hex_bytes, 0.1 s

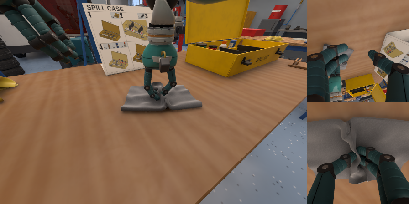R 17 184 277, 0 100 0, -99 0 -12, 0, tips 0 -11 145, 12 5 146, -12 4 146. L -209 52 276, 23 91 34, -38 -24 89, 40, tips 0 29 146, 12 -28 147, -12 -28 146. Base. Head -8 38. Camera 1052, 0 62 79, 100 0 0

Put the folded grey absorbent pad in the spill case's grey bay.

7F88067BE800800800FFF800800800800800800800800800800800800800800800AD3800800800800800800800800800800800800800800
